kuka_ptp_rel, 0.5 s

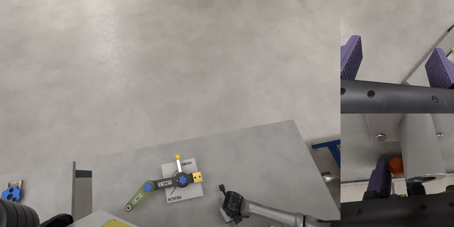R joints 40 46 -120 103 -135 70 38, 140 -316 22, -33 -34 -88, 72 -70 0, 22. L joints 71 118 -25 126 -58 69 -7, 282 450 787, 76 -19 -62, -40 -89 -21, 94. Torso joints 625. Base. Head 20 69. Camera 212 19 898, 34 12 -93, 34 -94 0

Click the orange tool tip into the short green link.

R: PTP_REL {A1 7.51, A2 2.01, A3 -2.11, A4 17.62, A5 -4.63, A6 8.94, A7 0.60}
R: GRIP(12.7)
L: PTP_REL {A1 -0.08, A2 -0.03, A3 0.15, A4 -0.13, A5 0.03, A6 0.12, A7 -0.05}
